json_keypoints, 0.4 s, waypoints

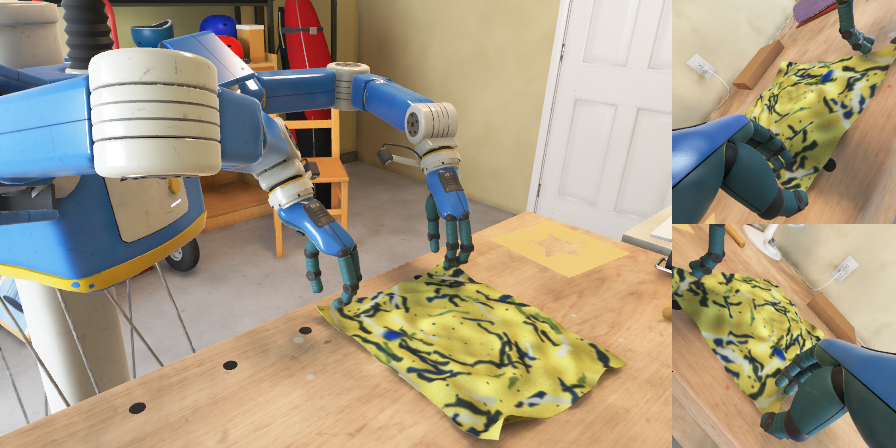R 434 5 43, 0 0 -100, 94 -34 0, 34, tips 15 22 124, 21 71 125, 4 71 125. L 558 197 42, 0 0 -100, -66 75 1, 39, tips 15 -20 124, 21 -74 125, 4 -74 126. Camera 694 -591 433, -36 84 -40, 92 39 1
{"right": {"points": [434.0, 5.9, 163.3, 408.3, 14.5, 43.3, 459.2, -3.6, 43.3], "thumb": [15.3, 22.2, 124.4], "index": [21.1, 71.2, 125.3], "middle": [4.0, 71.3, 125.2]}, "left": {"points": [558.3, 196.9, 162.5, 538.2, 219.2, 42.6, 577.2, 175.2, 42.3], "thumb": [15.2, -20.2, 124.3], "index": [21.0, -73.9, 125.3], "middle": [4.3, -74.1, 125.5]}}

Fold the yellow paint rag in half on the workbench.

{"right": {"points": [433.0, 5.1, 134.0, 408.0, 14.2, 13.9, 459.0, -4.1, 14.1], "thumb": [15.2, 21.8, 124.2], "index": [21.0, 71.1, 125.6], "middle": [4.0, 70.9, 125.2]}, "left": {"points": [558.1, 195.6, 133.8, 538.3, 217.8, 13.8, 577.7, 173.8, 13.7], "thumb": [15.3, -20.0, 124.3], "index": [21.0, -74.0, 125.2], "middle": [4.3, -74.2, 125.5]}}
